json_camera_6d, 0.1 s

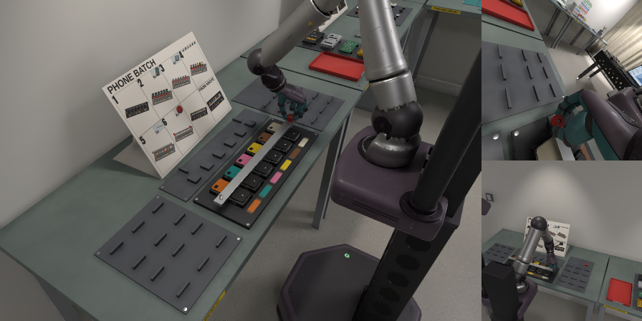R 166 -149 1204, 0 75 66, 99 -10 11, 18, tips 16 30 124, 24 63 125, 6 63 125, -10 43 56, -22 42 51. Camera 737, 0 -75 -67
{"arm": {"position": [0.166, -0.149, 1.204], "rotation": [-0.144, -0.654, 0.743, 0.990, -0.096, 0.107], "gripper": 0.018, "thumb": [0.016, 0.030, 0.124], "index": [0.024, 0.063, 0.125], "middle": [0.006, 0.063, 0.125], "ring": [-0.010, 0.043, 0.056], "little": [-0.022, 0.042, 0.051]}}

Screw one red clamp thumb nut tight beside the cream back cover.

{"arm": {"position": [0.166, -0.150, 1.204], "rotation": [-0.146, -0.655, 0.741, 0.989, -0.097, 0.109], "gripper": 0.019, "thumb": [0.016, 0.028, 0.124], "index": [0.024, 0.065, 0.125], "middle": [0.007, 0.064, 0.125], "ring": [-0.010, 0.043, 0.056], "little": [-0.021, 0.041, 0.052]}}
